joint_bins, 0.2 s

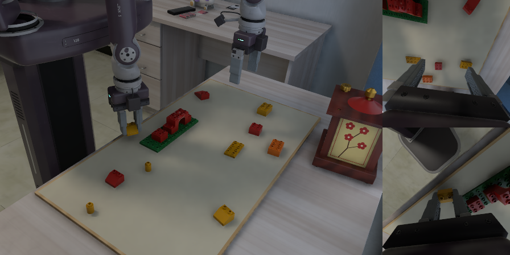R joints -45 13 83 81 -7 2 80, 230 -19 44, 1 0 -100, 46 89 0, 31. L joints 10 35 16 110 0 20 -10, 414 251 169, 0 0 -100, 0 100 0, 94. Torso joints 749. Base. Camera 791 -567 583, -46 69 -57, 81 58 5

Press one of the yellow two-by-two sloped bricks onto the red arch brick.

127 116 112 151 142 134 109 57 128 128 128 128 128 128 128 255 128 128 128 128
